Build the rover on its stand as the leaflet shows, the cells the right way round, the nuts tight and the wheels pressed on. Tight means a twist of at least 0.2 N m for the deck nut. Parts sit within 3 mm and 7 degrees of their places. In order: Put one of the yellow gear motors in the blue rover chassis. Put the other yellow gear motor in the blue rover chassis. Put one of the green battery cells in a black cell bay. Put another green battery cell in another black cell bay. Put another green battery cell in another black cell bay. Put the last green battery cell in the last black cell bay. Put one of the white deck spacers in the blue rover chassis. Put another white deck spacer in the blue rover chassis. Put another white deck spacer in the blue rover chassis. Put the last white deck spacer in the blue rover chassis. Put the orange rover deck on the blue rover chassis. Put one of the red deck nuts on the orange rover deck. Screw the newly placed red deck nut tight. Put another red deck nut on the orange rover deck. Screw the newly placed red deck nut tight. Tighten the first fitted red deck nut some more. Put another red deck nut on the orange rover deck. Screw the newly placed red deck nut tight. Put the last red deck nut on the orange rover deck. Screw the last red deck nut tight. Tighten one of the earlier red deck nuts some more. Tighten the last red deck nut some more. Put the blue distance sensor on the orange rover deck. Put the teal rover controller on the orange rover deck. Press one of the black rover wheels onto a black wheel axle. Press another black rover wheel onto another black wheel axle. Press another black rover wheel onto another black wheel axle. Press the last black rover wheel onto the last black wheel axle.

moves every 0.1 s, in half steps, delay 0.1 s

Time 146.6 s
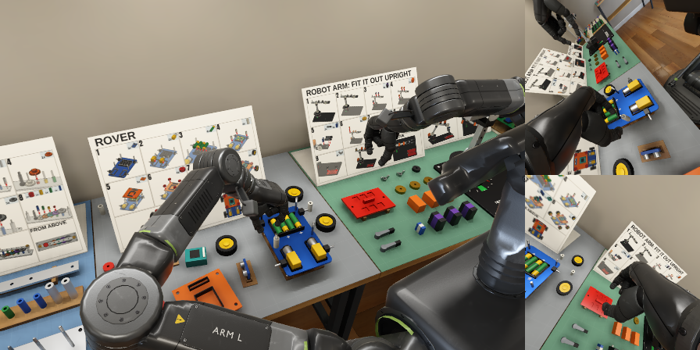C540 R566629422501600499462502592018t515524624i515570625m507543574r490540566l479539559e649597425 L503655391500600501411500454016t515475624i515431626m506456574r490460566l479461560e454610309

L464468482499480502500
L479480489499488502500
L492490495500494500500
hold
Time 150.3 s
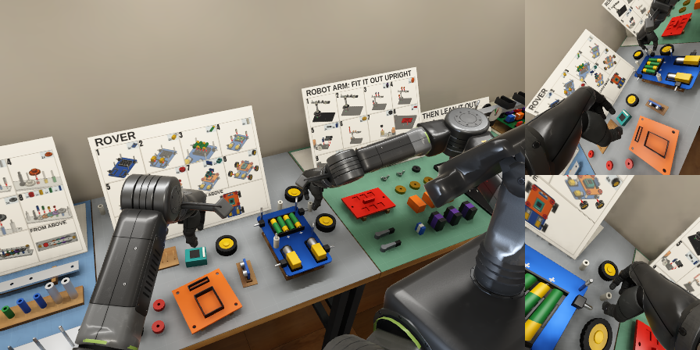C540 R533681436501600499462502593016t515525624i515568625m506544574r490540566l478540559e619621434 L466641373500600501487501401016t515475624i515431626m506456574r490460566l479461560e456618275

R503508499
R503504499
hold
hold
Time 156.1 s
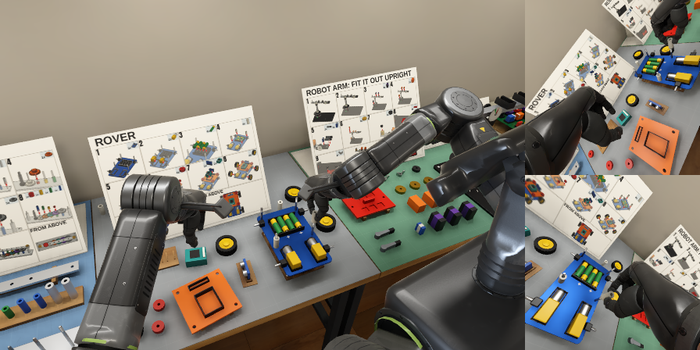C540 R530658402501600499462501593002t516534624i516557625m507545563r490543556l478542551e604604426 L465641373500600501487501401016t515475624i515431626m506456574r490460566l479461560e456617275

R502502501
R502500501504500500500
hold
hold
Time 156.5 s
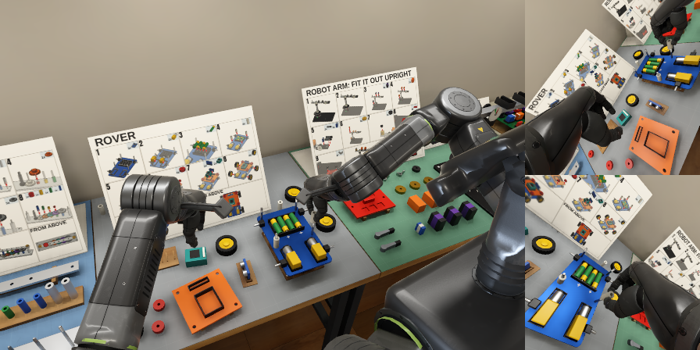C540 R530659402501600502462499593002t516534624i516557625m507545563r490543556l478542551e603604425 L465641373500600501487501401016t515475624i515431626m506456574r490460566l479461560e456617275

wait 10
R504500498
hold
R504500498
hold
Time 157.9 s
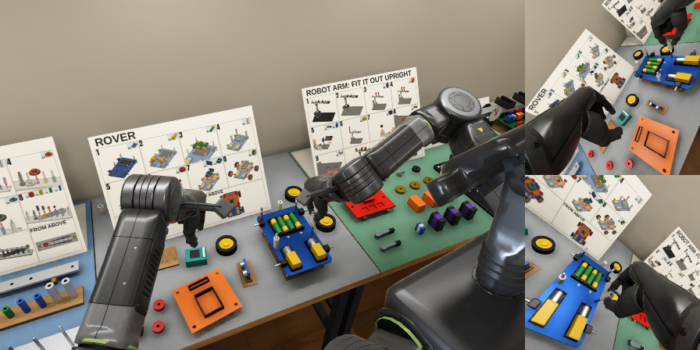C540 R530659402501600502462498593002t516534624i516557625m507545563r490543556l478542551e603604425 L465641373500600501487501401016t515475624i515431626m506456574r490460566l479461560e456617275

R504498500
R504498500
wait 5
R506498499
hold
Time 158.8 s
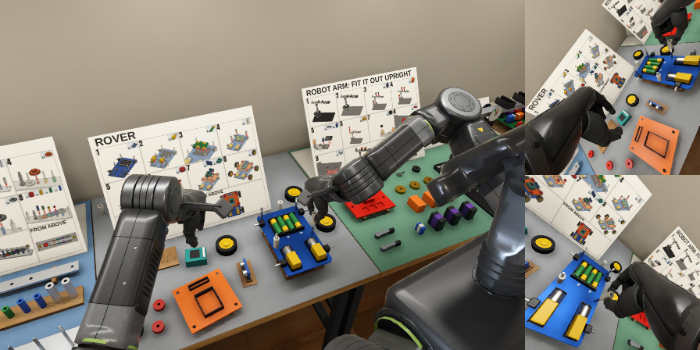C540 R530659402501600502462498593002t516534624i516557625m507545563r490543556l478542551e603604425 L465641373500600501487501401016t515475624i515431626m506456574r490460566l479461560e456617275

R504500500
R503502499
R503504499
R503504499
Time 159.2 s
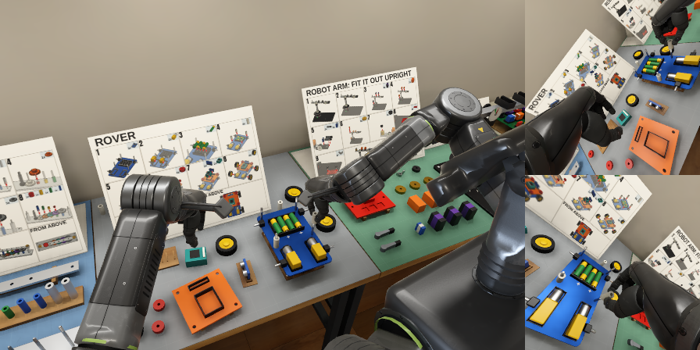C540 R531659402501600502462498593002t516534624i516557625m507545563r490543556l478542551e603604426 L465641373500600501487501401016t515475624i515431626m506456574r490460566l479461560e456617275

R503504499
R503506499
R503508499
R501510498
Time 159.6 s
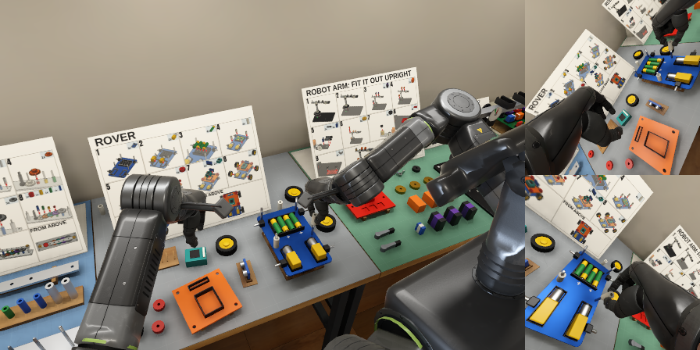C540 R531660402501600502462498593002t516534624i516557625m507545563r490543556l478542551e603605426 L465641373500600501487501401016t515475624i515431626m506456574r490460566l479461560e456617275

R501512498t502509498
R501514498
R504514498
R504514498
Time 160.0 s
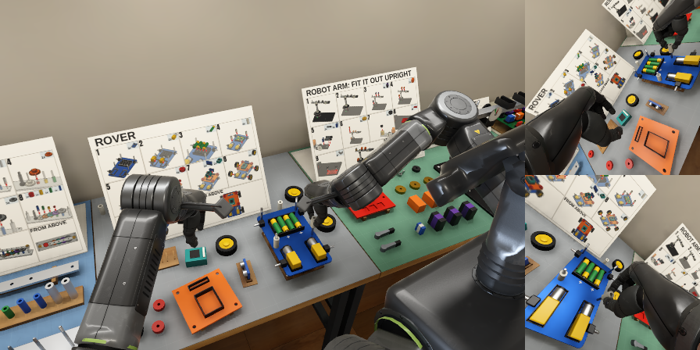C540 R530663402501600502463498593002t517534624i516557625m507545563r490543556l478542551e602606426 L465641373500600501487501401016t515475624i515431626m506456574r490460566l479461560e456617275

R501516498
R501518498
R504518498
R504512498t499509497
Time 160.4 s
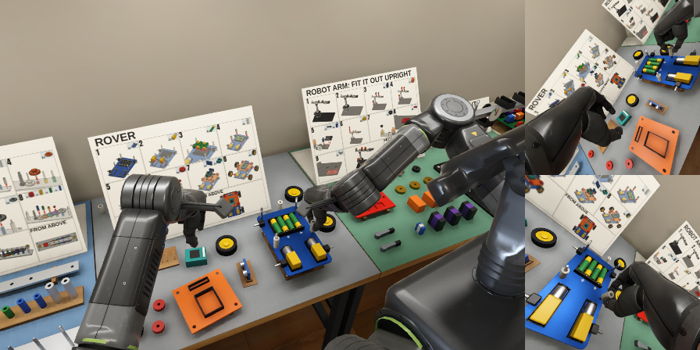C540 R530667402501600502463498593002t517534624i516557625m507545563r490543556l478542551e601608426 L466641373500600501487501401016t515475624i515431626m506456574r490460566l479461560e456617275

R503506499
R503502499
hold
hold
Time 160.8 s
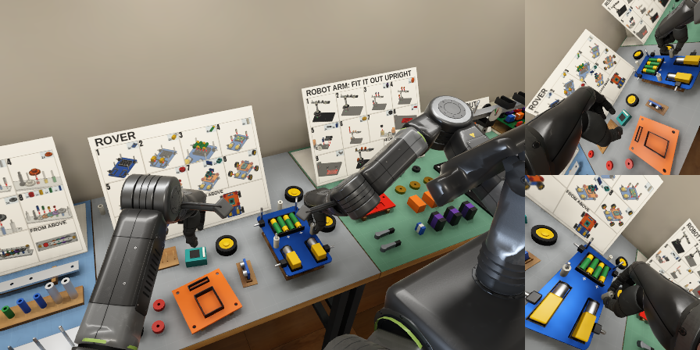C540 R530669402501600502462498593002t517534624i516558625m507545563r490543556l478542551e601610427 L465641373500600501487501401016t515475624i515431626m506456574r490460566l479461560e456617275

Rt500506498i501493498
Rt500502499i500498499
Rt500499500i500501500
Rt500499500i500501500
Rt500498500i500502500
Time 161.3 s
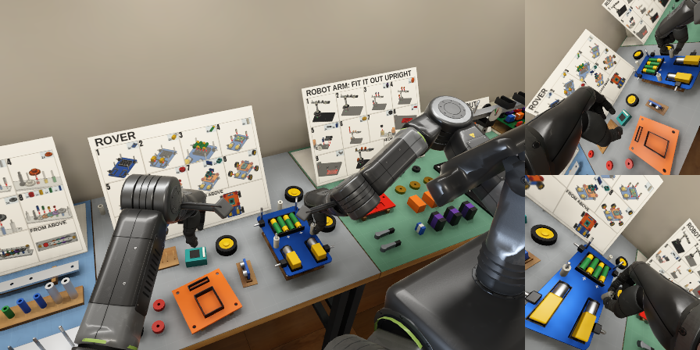C540 R531669402501600502462498593004t517533624i516559626m507545563r490543556l478542551e601610427 L465641373500600501487501401016t515475624i515431626m506456574r490460566l479461560e456617275

Rt500498500i500502500
Rt500494500i500507500m500500502r500499501l500499501
Rt499493500i499508500r500499502l500500503
Ri499507500m500499507r500498506l500499504
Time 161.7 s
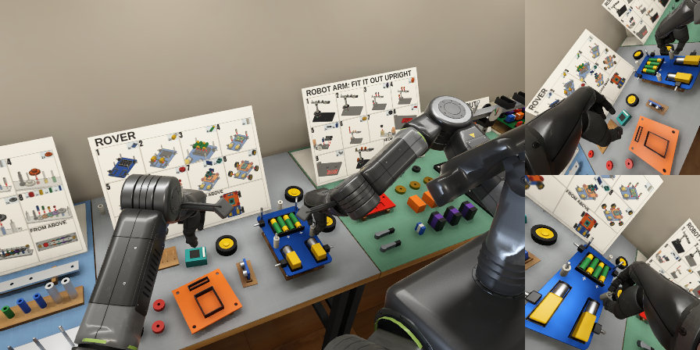C540 R531669402501600502462498593008t516530624i516562626m507545563r490543556l478542551e601610427 L465641373500600501487501401016t515475624i515431626m506456574r490460566l479461560e456617275

Rm500500506r500499504l501497504
Rm500499504r500497504l501498505
Rm500500502r500498503
Rm500500502r500499503
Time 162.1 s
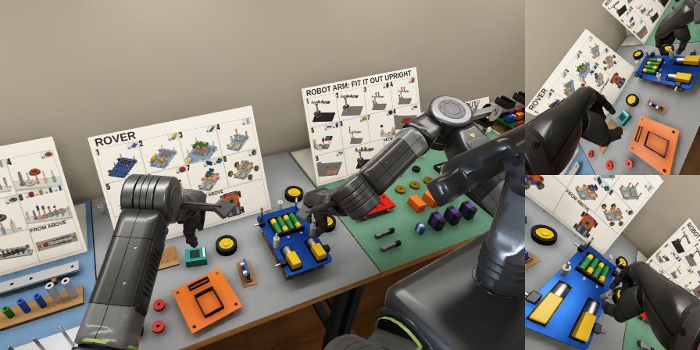C540 R531669402501600502462498593017t516525624i515569626m507544569r490540561l479539556e601610427 L465641373500600501487501401016t515475624i515431626m506456574r490460566l479461560e456617275

Rr500500502l500500502
Rm500500502r500500502
Rm500500502r500501502
hold
Rm499500502
R503496499
R504492498
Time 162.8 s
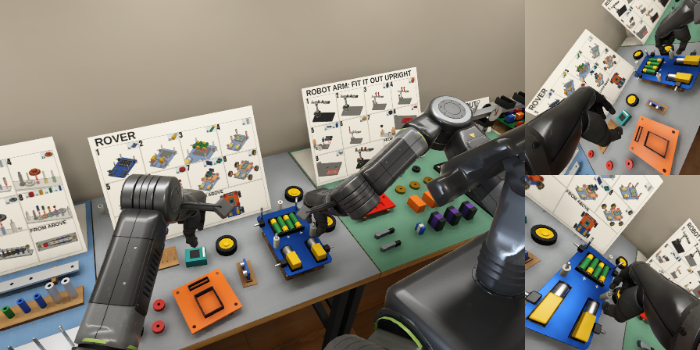C540 R531669402501600502462498593017t516525624i515569626m507544573r490540566l478539560e601610427 L465641373500600501487501401016t515475624i515431626m506456574r490460566l479461560e456617275

R502482497m500500501
R502472497497500501500
R499464502494500501500
R499460509e514480500
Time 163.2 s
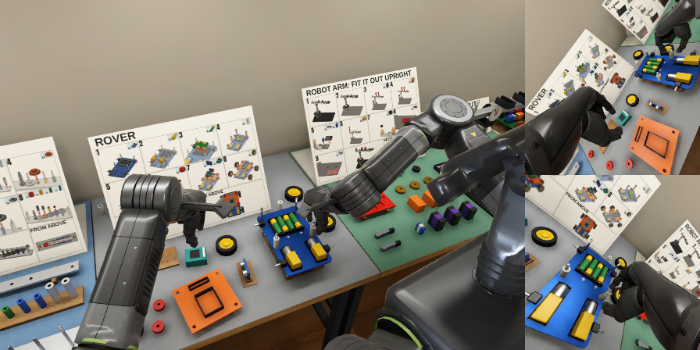C540 R530666401501600502462499593017t516525624i515569626m506544574r490540566l478539560e602608426 L465641373500600501487501401016t515475624i515431626m506456574r490460566l479461560e456617275

R494460520496504502500
R490462534497514501500
R484470551497524501500
R475476565500530500500
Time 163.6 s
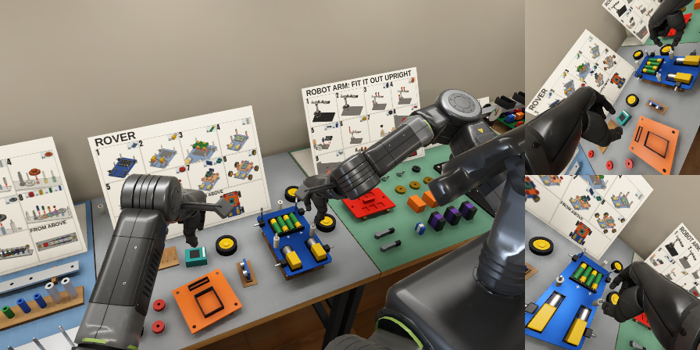C540 R529659405501600499466501594017t516525624i515569626m506544574r490540566l478539560e604605426 L466641373500600501487501401016t515475624i515431626m506456574r490460566l479461560e456616275

R469486575500534500500
R462496578502534501500e467504488
R458508573502534501500 Le500504500
R455514571502534501500
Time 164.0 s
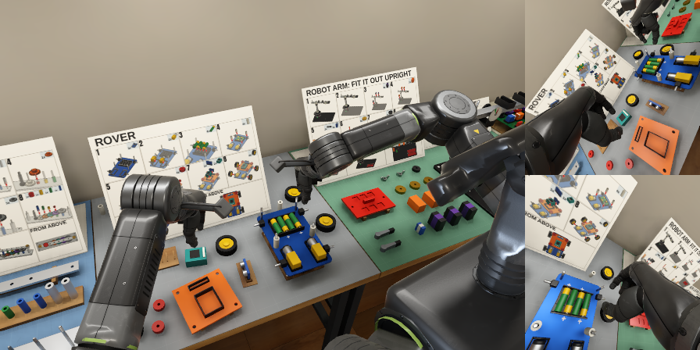C540 R523656419501600498487502599017t516525624i515569626m506544574r490540566l478539560e600605425 L465641373500600501487501401016t515475624i515431626m506456574r490460566l479461560e456617275

R457514560502532501500
R465526551502528501500
R475530539502522501500
R486536526
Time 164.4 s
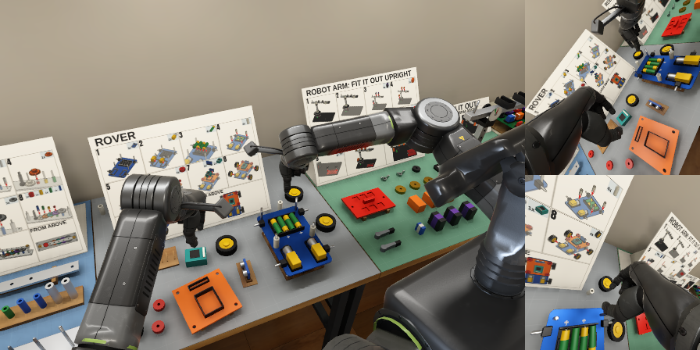C540 R514660431500600498508502600017t516525624i515569626m506544574r490540566l478539560e591609421 L465641373500600501487501401016t515475624i515431626m506456574r490460566l479461560e456617275

R493538515
R496544507
R497544505
R498542503e491520499
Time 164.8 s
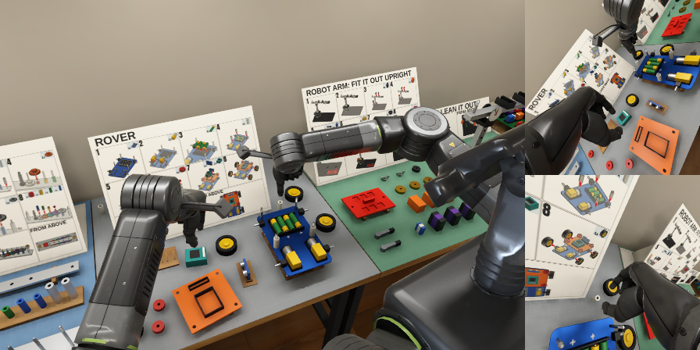C540 R511668436500600498514502599017t516525624i515569626m506544574r490540566l478539560e587614421 L466641373500600501487501401016t515475624i515431626m506456574r490460566l479461560e456617275

R501532503
R503522499
R503512499
R503504499
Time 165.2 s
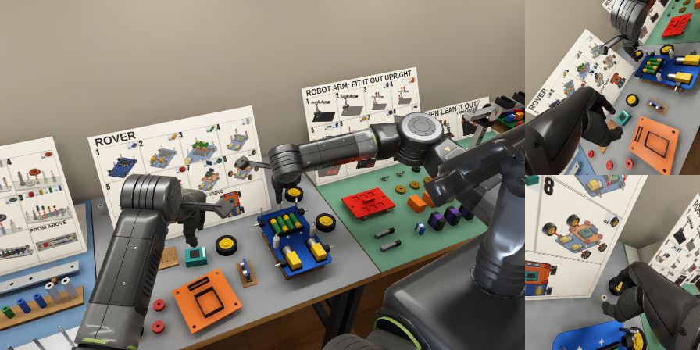C540 R511675436500600498513501599017t516525624i515569626m506544574r490540566l478539560e587617421 L465641373500600501487501401016t515475624i515431626m506456574r490460566l479461560e456617275

hold
hold
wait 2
R503500499
R504504500
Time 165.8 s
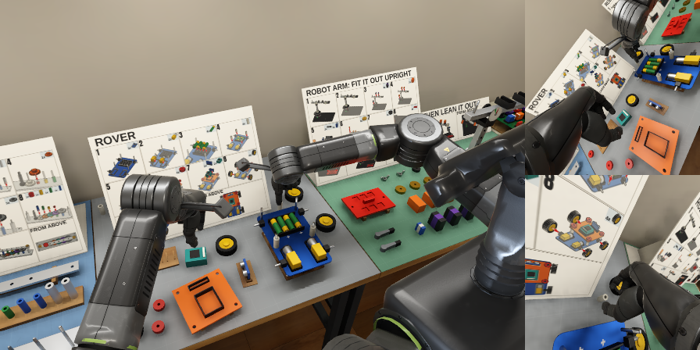C540 R511676436500600499513501599017t516525624i515569626m506544574r490540566l478539560e587618421 L465641373500600501487501401016t515475624i515431626m506456574r490460566l479461560e456617275

R504510500
R506514502
R504518500
R506518502
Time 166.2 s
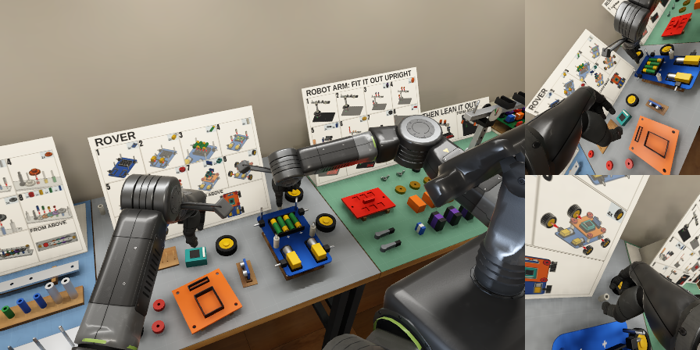C540 R511678437500600499513501599017t516525624i515569626m506544574r490540566l478539560e587619421 L465641373500600501487501401016t515475624i515431626m506456574r490460566l479461560e456617275

R504518500
R503514502
R502510501
hold
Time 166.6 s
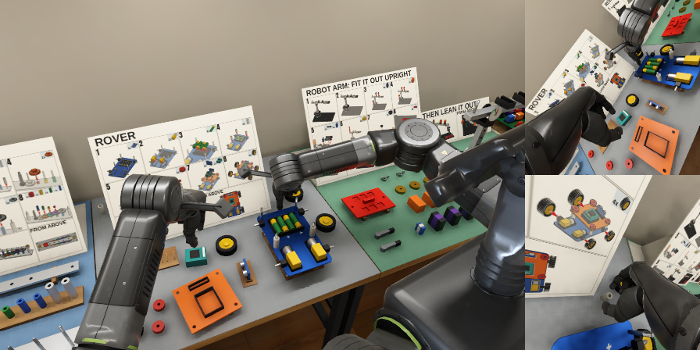C540 R511682437500600499513501599017t516525624i515569626m506544574r490540566l478539560e587621422 L465641373500600501487501401016t515475624i515431626m506456574r490460566l479461560e456617275

R501500498
hold
hold
R503498499
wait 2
Rt499504501i500494500
hold
Rt500504500i500494500
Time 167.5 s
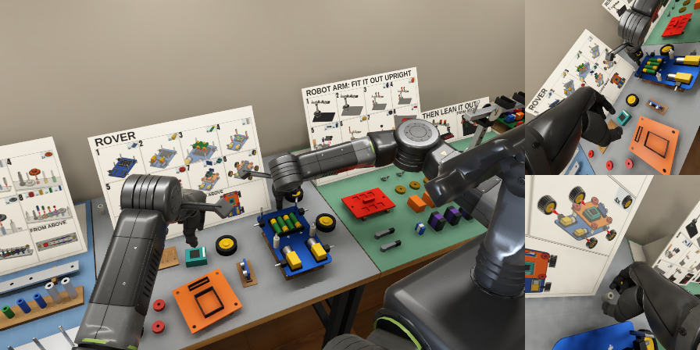C540 R511683437500600499513501599016t515525624i515568626m506544574r490540566l478539560e587622422 L465641373500600501487501401016t515475624i515431626m506456574r490460566l479461560e456617275

Rt500506500i500493500
Rt500506500i500494500
Rt500505500i501493500
Rt500506500i501493500
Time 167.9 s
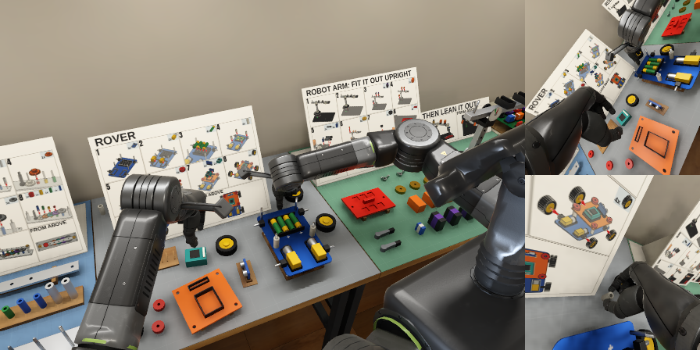C540 R511683437500600499513501599005t515532625i515560626m506544574r490540566l478539560e587622422 L465641373500600501487501401016t515475624i515431626m506456574r490460566l479461560e456617275

Rt500504499i501496499
Rt501508497i501492496m500500498r500500498l501500498
Rt501510496i501491495m500500497r500500497
Rl501500497
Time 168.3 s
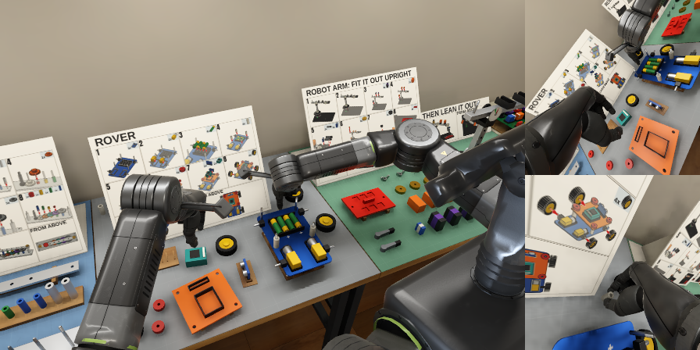C540 R511683437500600499513501599002t515533625i516557626m506544574r490540565l479539559e587622422 L465641373500600501487501401016t515475624i515431626m506456574r490460566l479461560e456617275

Rt501511497i501490497m500500497r500500497l501500497
Rm500500497r500500497
Rm500500497r500500497l500500498
Rm500500497r500500497l500500498
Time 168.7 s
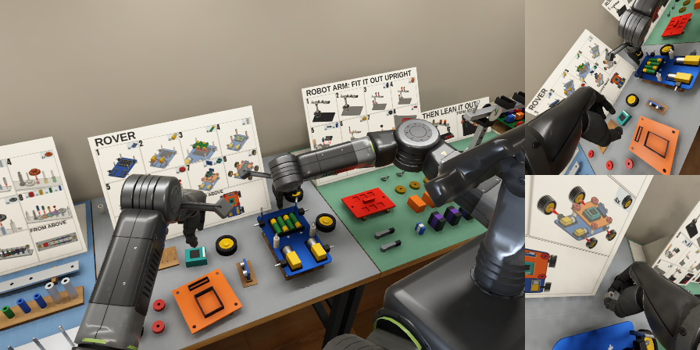C540 R511683437500600499513501599002t515534624i516557626m506544570r490540562l479539556e587622422 L465641373500600501487501401016t515475624i515431626m506456574r490460566l479461560e456617275

hold
R503494499i502490497m500500497r500501497l500501498
R503490499
R504480498m500500497l500501498
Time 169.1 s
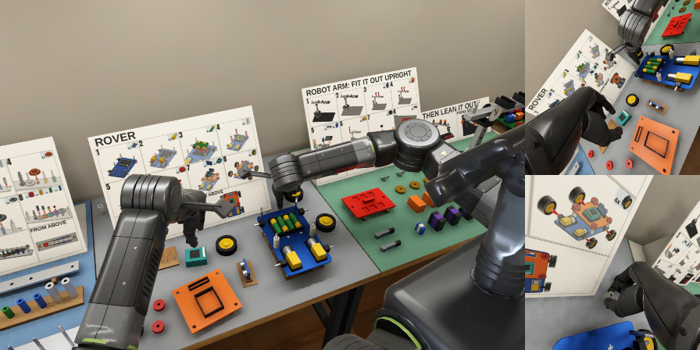C540 R511682437500600499513501599002t515534624i516557626m506544567r491540558l479540553e587622422 L465641373500600501487501401016t515475624i515431626m506456574r490460566l479461560e456617275

R505472496
R506462494t502510497m500500497r499501499l500501499
R506454494e500470496
R507440493
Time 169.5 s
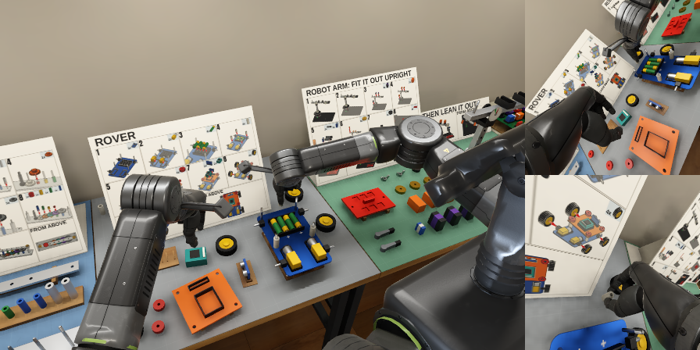C540 R512677436500600499513501599002t515534624i517557626m506544564r490541557l478541552e587620422 L465641373500600501487501401016t515475624i515431626m506456574r490460566l479461560e456617275

R509428494m500501499r500502499l500501499
R515422488
R522428481
R532438468
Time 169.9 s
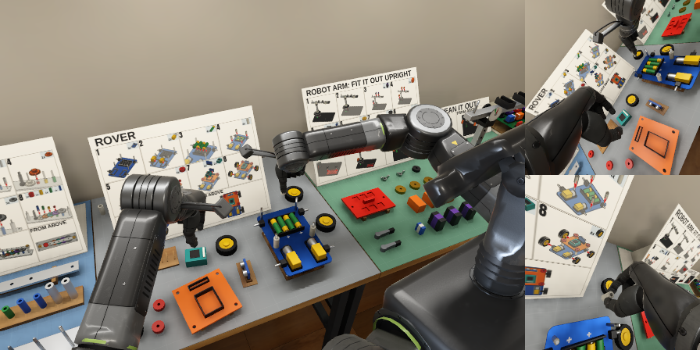C540 R513665435500600499513501599002t515534624i517557626m506545562r490543556l478542551e589612421 L465641373500600501487501401016t515475624i515431626m506456574r490460566l479461560e456617275

R537452460e523464501
R537470460e520462498
R533484464e516462494 Le500500500
R523502475
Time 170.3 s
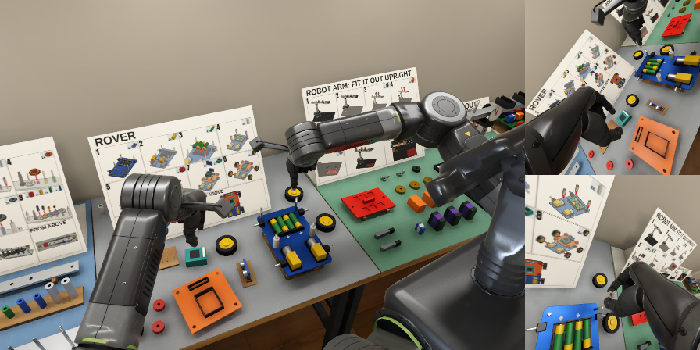C540 R519655428499600499513501599002t515534624i517557626m506545562r490543556l478542551e594605422 L466641373500600501487501401016t515475624i515431626m506456574r490460566l479461560e456617275

R512502484t503510498
R508512491
R504508498
hold
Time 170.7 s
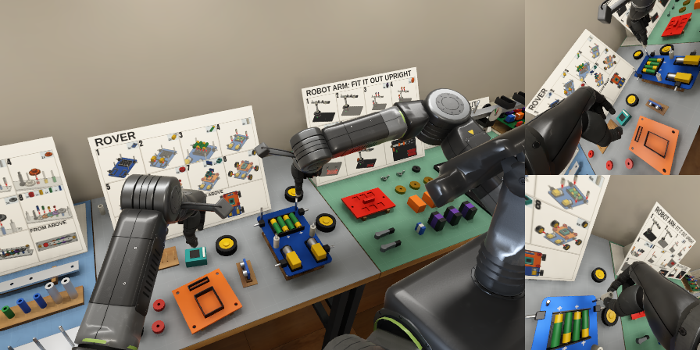C540 R522657424500600499513501599002t516534625i517557626m506545562r490543556l478542551e595603422 L465641373500600501487501401016t515475624i515431626m506456574r490460566l479461560e456617275

R501500498
R502498497
hold
hold
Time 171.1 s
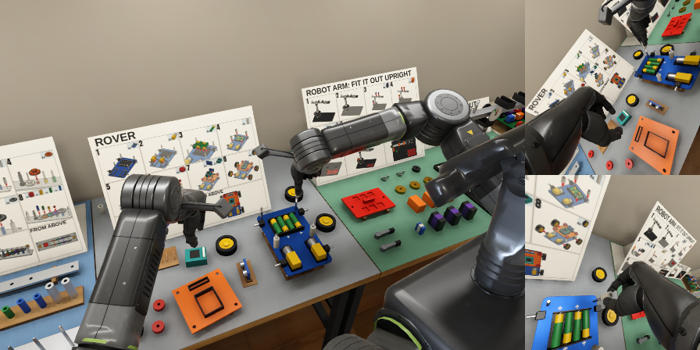C540 R522657424500600499513501599002t516534625i517557626m506545562r490543556l478542551e595603422 L465641373500600501487501401016t515475624i515431626m506456574r490460566l479461560e456617275

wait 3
R501500498
hold
R499502497
R499502497
hold
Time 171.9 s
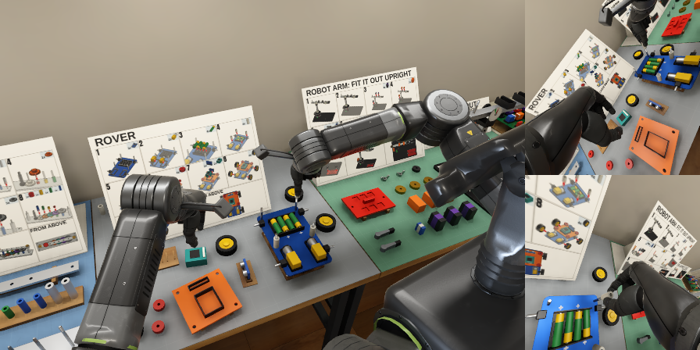C540 R522658424500600499513501599002t516534625i517557626m506545562r490543556l478542551e595603422 L465641373500600501487501401016t515475624i515431626m506456574r490460566l479461560e456617275

R501500498
hold
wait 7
R506500499
hold
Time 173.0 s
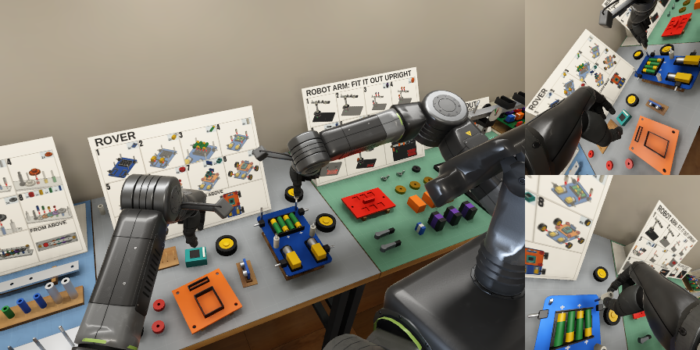C540 R521658424500600499513501599002t516534625i517557626m506545562r490543556l478542551e594604421 L465641373500600501487501401016t515475624i515431626m506456574r490460566l479461560e456617275

hold
hold
R503500499
R503502499
R503504499
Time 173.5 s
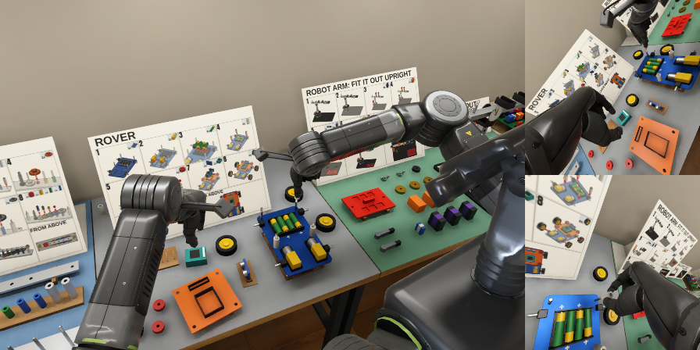C540 R521659424500600499513501599002t516534625i517557626m506545562r490543556l478542551e595604422 L465641373500600501487501401016t515475624i515431626m506456574r490460566l479461560e456617275

R503506499
R503506502
R502508501
R502508501
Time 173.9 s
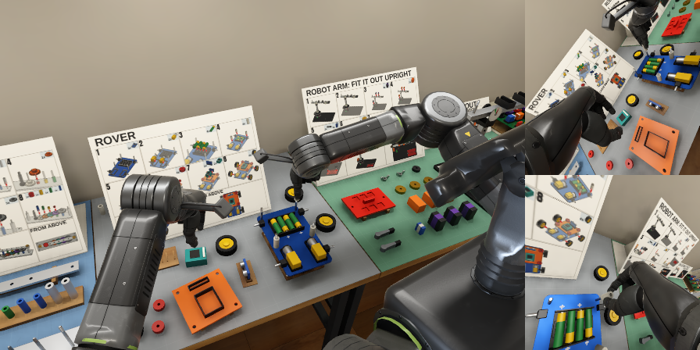C540 R521661424500600498513501599002t516534625i517557626m506545562r490543556l478542551e594605422 L465641373500600501487501401016t515475624i515431626m506456574r490460566l479461560e456617275

R503512499
R503512499
R503516499
R503518499
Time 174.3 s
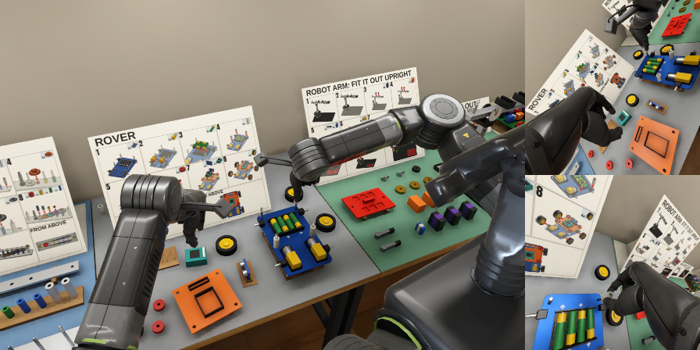C540 R521663424500600499513501599002t516534625i517557626m506545562r490543556l478542551e594606422 L465641373500600501487501401016t515475624i515431626m506456574r490460566l479461560e456617275

R503522499e496506500
R503520499
R503514499
R503508499
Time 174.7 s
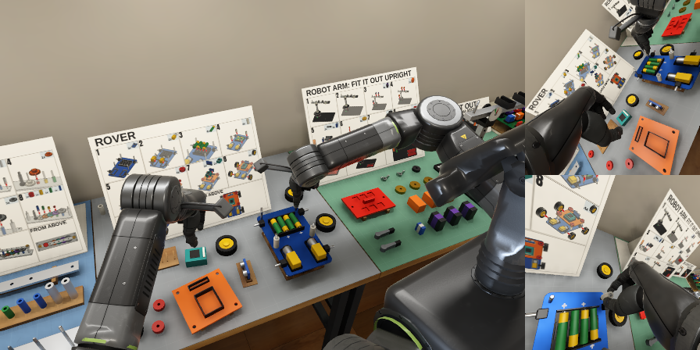C540 R521667424500600499513501599002t516534625i517557626m506545562r490543556l478542551e594607422 L465641373500600501487501401016t515475624i515431626m506456574r490460566l479461560e456617275

R502502501
hold
hold
hold
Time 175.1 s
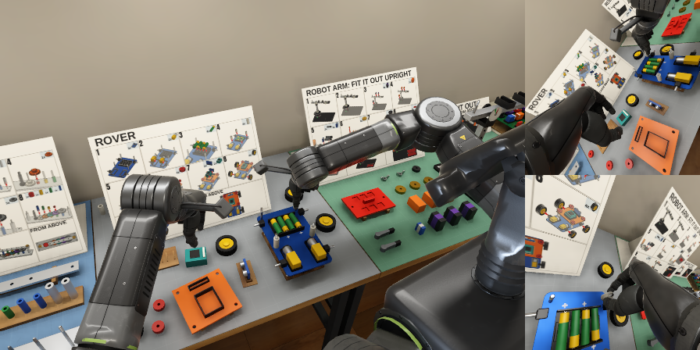C540 R521668424500600499513501599002t516534625i517557626m506545562r490543556l478542551e594608423 L465641373500600501487501401016t515475624i515431626m506456574r490460566l479461560e456617275

Rt500505499i500495499
Rt500501500i500499500
Rt500499500i500501500
Rt500499500i500502500
Rt500498499i500502499
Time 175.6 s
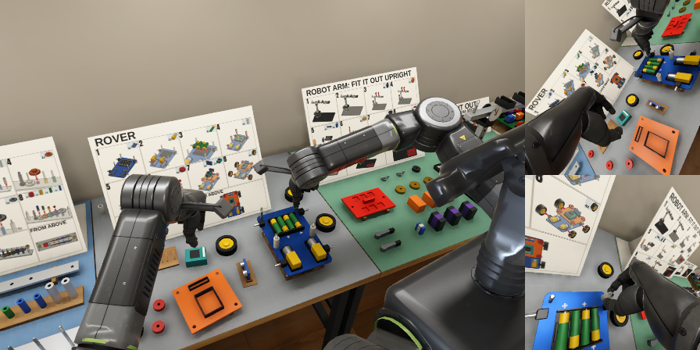C540 R521668424500600499513501599004t516532626i516558626m506545562r490543556l478542551e594608423 L465641373500600501487501401016t515475624i515431626m506456574r490460566l479461560e456617275

Rt501498500i500503500
Rt500493499i499509499m500499504r500498504l500499503
Rt500493500i499510500r500499504
Rt499495499m500499508r500498507l501498506
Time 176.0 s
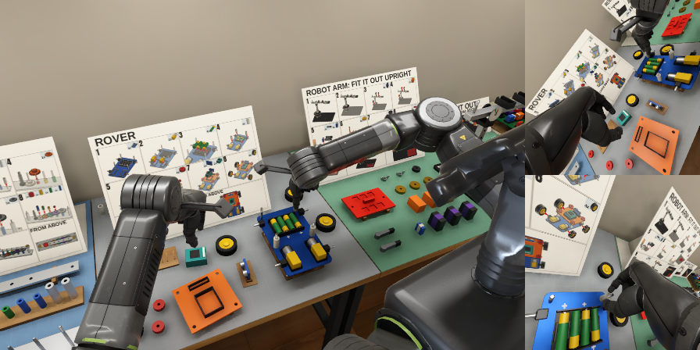C540 R521668424500600499513501599009t516529625i516561626m506545563r490543556l478542551e594608423 L465641373500600501487501401016t515475624i515431626m506456574r490460566l479461560e456617275

Rm500500505l500499503
Rm500500504r500500504l500500503
Rm500500502r500500502l500500502
Rm500500502r500500502
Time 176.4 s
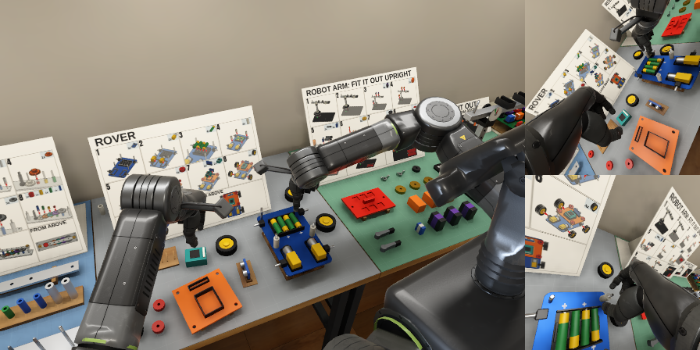C540 R521668424500600499513501599017t515524624i515569626m506544570r490541564l478540557e594608423 L465641373500600501487501401016t515475624i515431626m506456574r490460566l479461560e456617275

Rm500500502r500499502l501499503
Rm500500502
Rm500500502l500500501
hold
Rm500500501
R504492498l501500500
R504482498
R503468499
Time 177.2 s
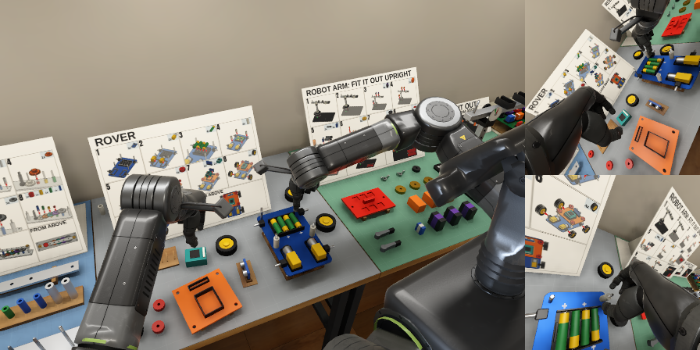C540 R521668424500600499513501599017t515524624i515569626m506544574r490540566l478540559e594608423 L465641373500600501487501401016t515475624i515431626m506456574r490460566l479461560e456617275

R503456499
R508442498
R517432499
R529418502e528442489
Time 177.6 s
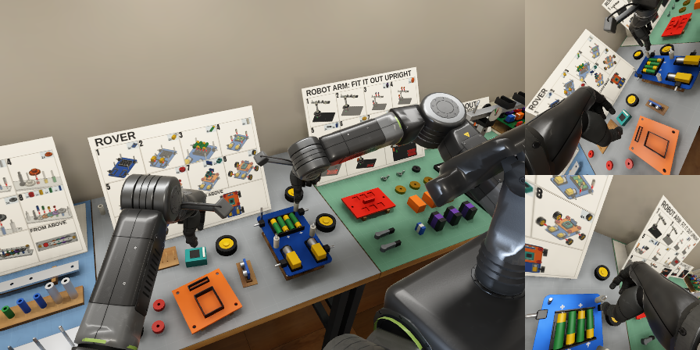C540 R522661424500600499513501599017t515524624i515569626m506544574r490540566l479540559e595605422 L465641373500600501487501401016t515475624i515431626m506456574r490460566l479461560e456617275

R538412503e539428484
R547414504500492500500
R554430501498482499500e564458503
R560442503500472500500e580456501
